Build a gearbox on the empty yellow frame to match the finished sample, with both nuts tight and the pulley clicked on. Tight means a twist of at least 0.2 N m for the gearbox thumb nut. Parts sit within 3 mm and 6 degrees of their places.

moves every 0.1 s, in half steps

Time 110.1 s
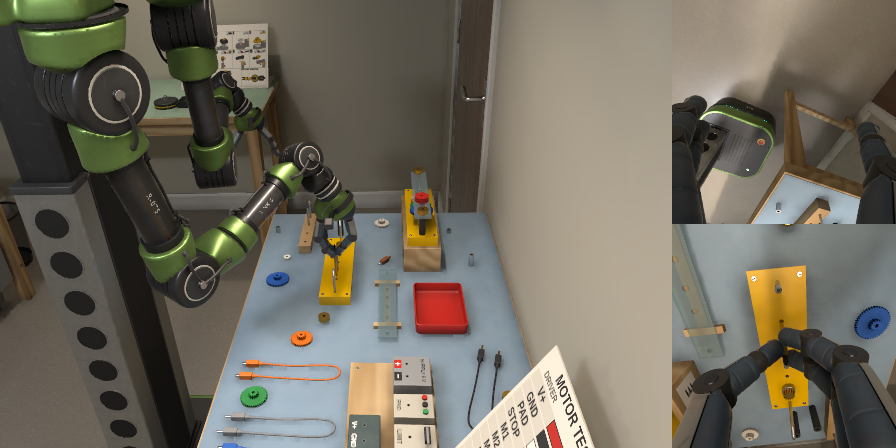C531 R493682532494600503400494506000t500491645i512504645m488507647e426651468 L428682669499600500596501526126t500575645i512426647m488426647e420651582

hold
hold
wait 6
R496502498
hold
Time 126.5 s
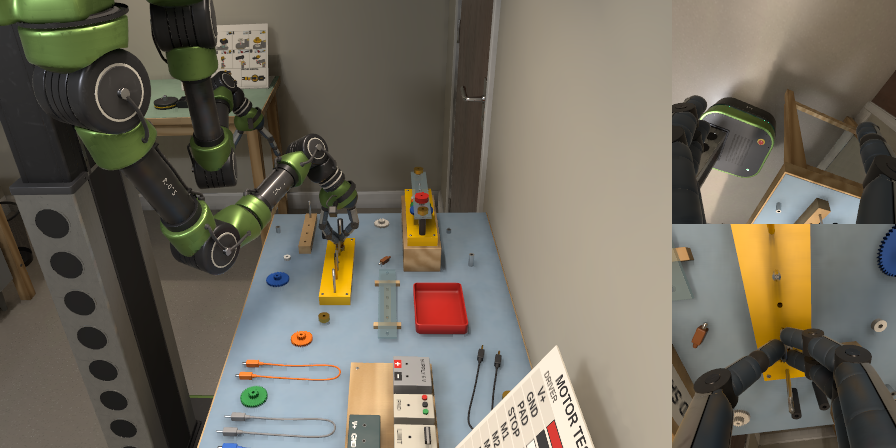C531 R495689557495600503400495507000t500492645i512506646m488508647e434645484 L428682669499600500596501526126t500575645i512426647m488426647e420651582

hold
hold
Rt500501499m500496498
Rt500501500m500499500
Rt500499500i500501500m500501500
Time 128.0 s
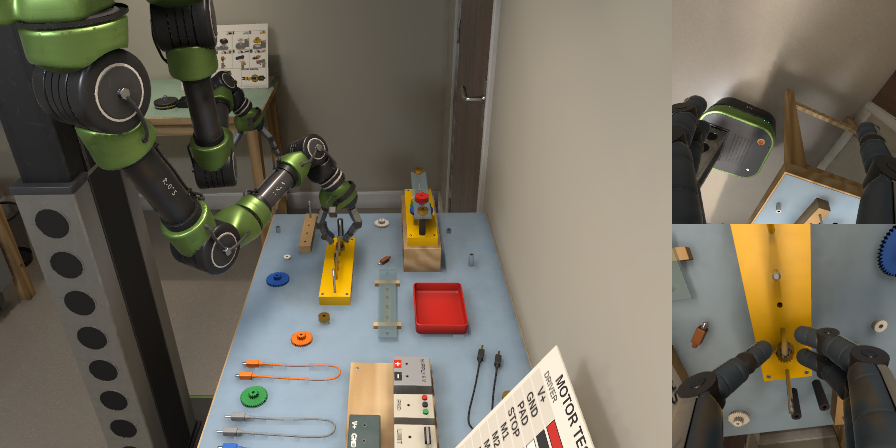C531 R495689557495600503400495507020t500481646i512518647m488518647e434645484 L428682669499600500596501526126t500575645i512426647m488426647e420651582

hold
R498484499
R497466501
R493442510501496498500
R489434526499492497500
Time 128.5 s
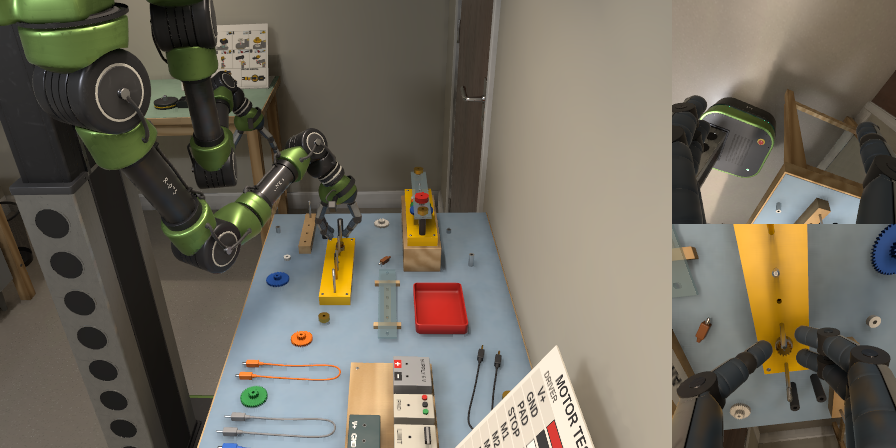C531 R495684557495600504400495506020t500481646i512518647m488518646e434645485 L428682669499600500596501526126t500575645i512426647m488426647e420651582

R480448550499484497500
R473472571499480497500
R464492585501474498500
R461500588501472498500
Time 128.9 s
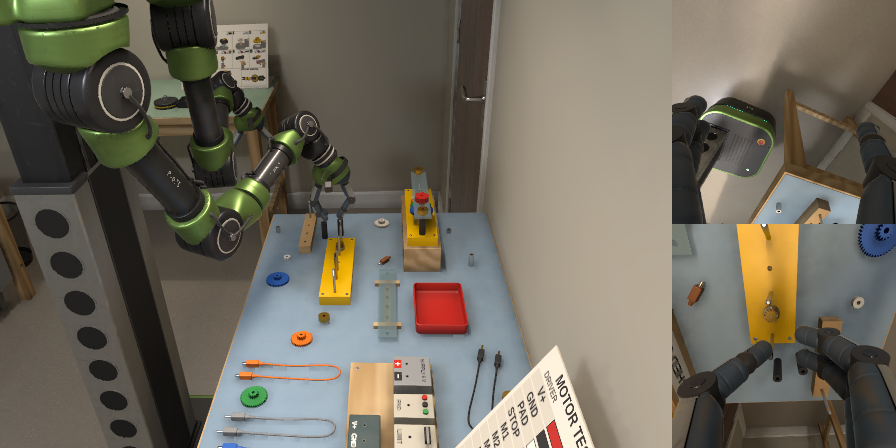C531 R491678568496600503400497495020t500481646i512518647m488518646e435642492 L428682669499600500596501526126t500575645i512426647m488426647e420651582

R461502588501472498500
R461502588501472498500
R461502588501472498500
R460502589501472498500
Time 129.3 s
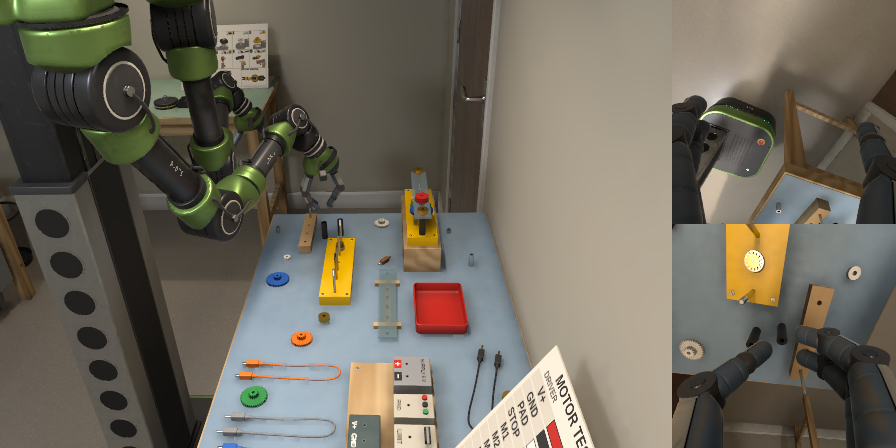C531 R484679584497600502402497478020t500481646i512518647m488518646e434637501 L428682669499600500596501526126t500575645i512426647m488426647e420651582

R458504589501472498500
R459506587501474498500
R464516580501476498500
R467528573501478498500
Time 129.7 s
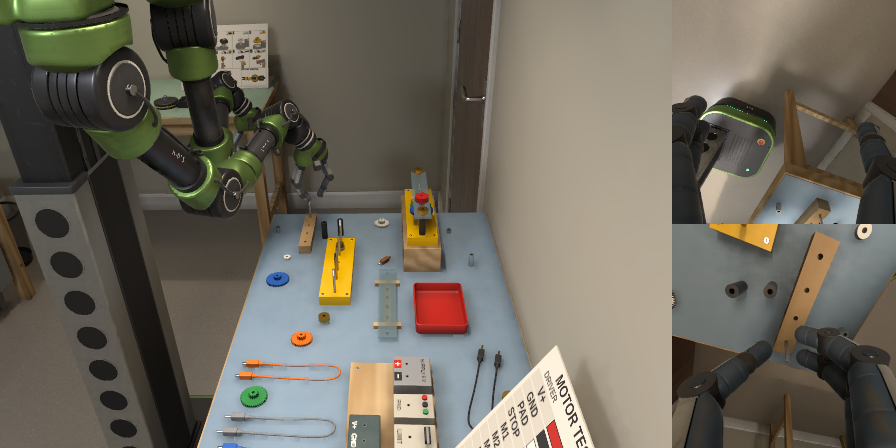C531 R478680600498600501407498463020t500481646i512518647m488518646e434630511 L428682669499600500596501526126t500575645i512426647m488426647e420651582

R478542549501484498500
R485552524
R493548506
R496538498
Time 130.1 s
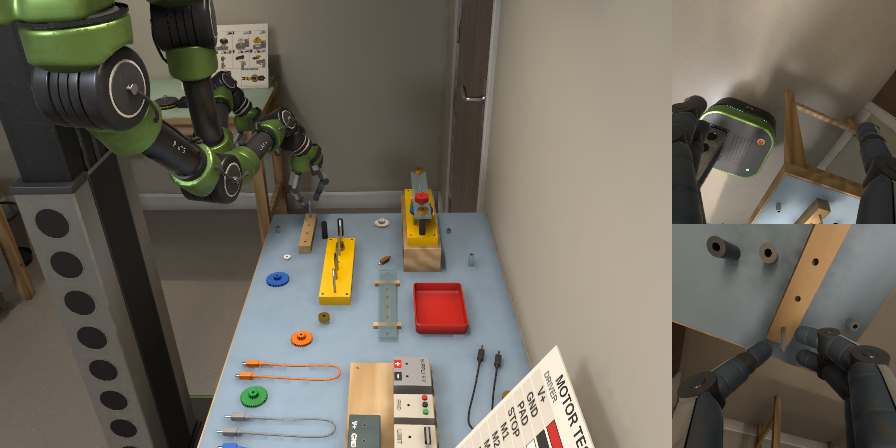C531 R475687606498600500410498456020t500481646i512518647m488518646e433626516 L428682669499600500596501526126t500575645i512426647m488426647e420651582

R498520499
hold
hold
hold
